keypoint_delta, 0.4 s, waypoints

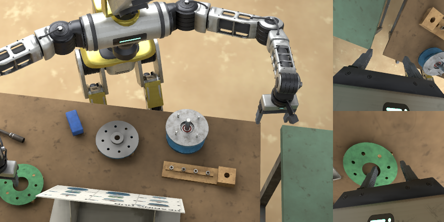R -444 1638 739, 0 100 1, -100 0 8, 64. L 436 1496 924, 0 100 0, -100 0 -10, 85. Base. Camera 2466, 5 84 53, 100 -6 0

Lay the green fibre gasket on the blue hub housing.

R500506500500500500500500500 L500500500500500500500500500 B500500500
